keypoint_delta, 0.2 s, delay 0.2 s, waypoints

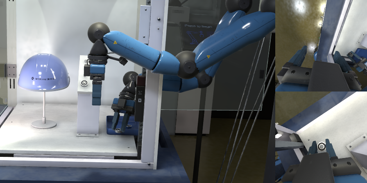R -47 573 1716, -19 82 -54, -94 0 34, 31. L -120 378 1446, 0 100 0, -8 0 100, 94. Camera 638, 1 23 97, 100 -6 0

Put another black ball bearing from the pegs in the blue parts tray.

R513498544433501524495501515 L500500500
